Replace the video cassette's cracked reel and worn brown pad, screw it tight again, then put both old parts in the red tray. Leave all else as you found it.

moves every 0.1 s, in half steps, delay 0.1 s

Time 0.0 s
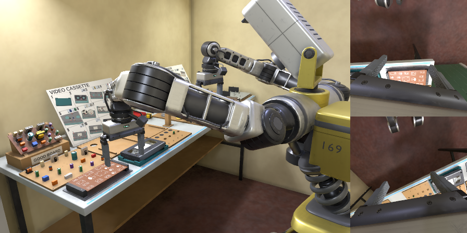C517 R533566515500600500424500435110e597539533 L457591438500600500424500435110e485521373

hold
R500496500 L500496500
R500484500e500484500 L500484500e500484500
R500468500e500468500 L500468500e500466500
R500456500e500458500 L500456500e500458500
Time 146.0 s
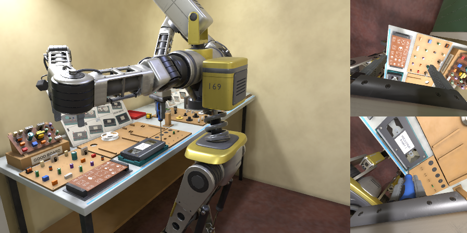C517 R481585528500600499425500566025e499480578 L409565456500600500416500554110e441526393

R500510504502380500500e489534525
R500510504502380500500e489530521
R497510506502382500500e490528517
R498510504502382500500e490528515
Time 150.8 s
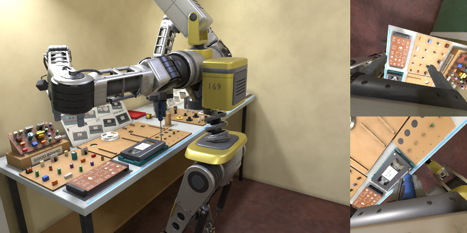C517 R481585527500600500593500538025e504465549 L409565456500600500416500554110e441527393

R502510502500404500500e483520544
R502510502498386498500
R502510504498382498500
R503508504498380500500
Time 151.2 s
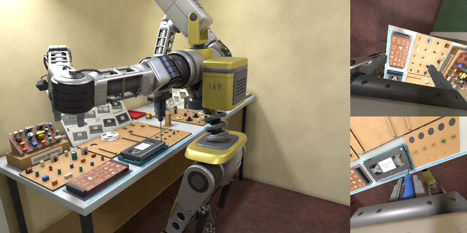C517 R481585527500600500548500588025e502469561 L409565456500600500416500554110e441527393

R502508502500380500500
R502508502500380498500
R502508504500380498500
R502508504500380498500e489534541
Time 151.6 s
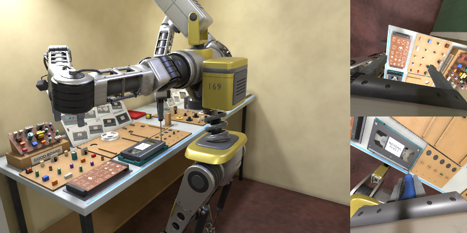C517 R481584528500600500461500592025e499476573 L409565456500600500416500554110e441527393

R502508504500380498500e490532533
R500508504500380498500
R500508504502380498500
R500508504502380500500e489530523
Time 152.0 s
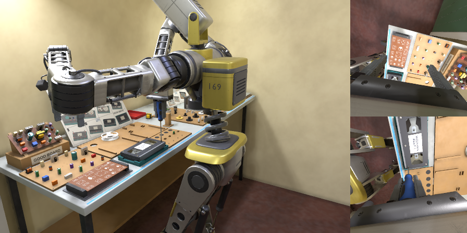C517 R480584528500600499404500527025e498483580 L409565456500600500416500554110e441527393

R500508504502380500500e492526519
R498508502502380500500e492528517
R498508502502380500500e492528515
R498508502502380500500e492526513
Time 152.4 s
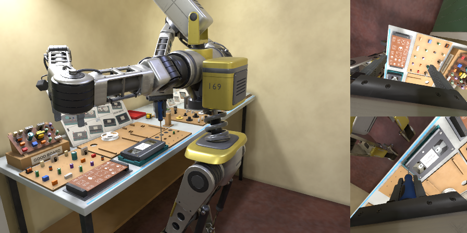C517 R480584528500600500419500441025e497488585 L409565456500600500416500554110e441527393

R498508502500380500500e493524511
R498508502500382500500e493522511
R498508500500382500500e493522509
R500508500500380500500e493524509
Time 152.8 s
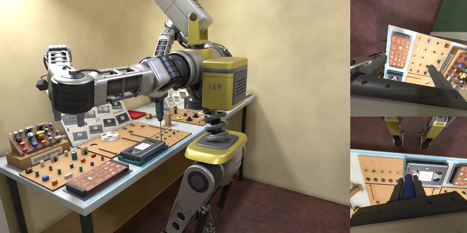C517 R480584528501600500495500400025e496492587 L409565456500600500416500554110e441527393

R500508500500380502500e495522509
R500508502500380502500e497520510
R498508502500388500500e495520505
R498508500500430500500
